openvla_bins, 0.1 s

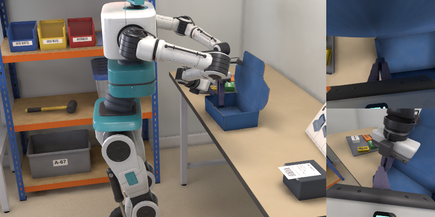R 227 -75 2100, 55 25 80, 76 24 -60, 0. L 273 -31 2140, 3 92 40, 25 38 -89, 9. Base. Camera 857, -2 -92 -40

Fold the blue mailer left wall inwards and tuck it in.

128 129 128 128 128 128 0 128 132 130 128 128 128 14 128 128 128
